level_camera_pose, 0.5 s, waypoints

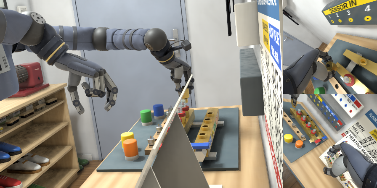R -136 185 795, 1 100 0, 100 -1 8, 46, tips 15 16 124, 24 77 125, 6 77 125, -10 40 66, -21 39 59. L 112 269 1202, 0 100 0, -64 0 -77, 26, tips 15 -26 124, 24 -67 125, 6 -67 125, -10 -43 56, -22 -42 51. Base. Camera 399, -3 21 98, 99 14 0
R466546449501600500600499508046t500500500i500500500m500500500r500500500l500500500 L528567550500600500436500423026t500500500i500500500m500500500r500500500l500500500 B500500500

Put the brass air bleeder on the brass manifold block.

R466546449501600500600499508045m500499500 L530571551500600500440500420012t502484496i499508498m500508497l501501501
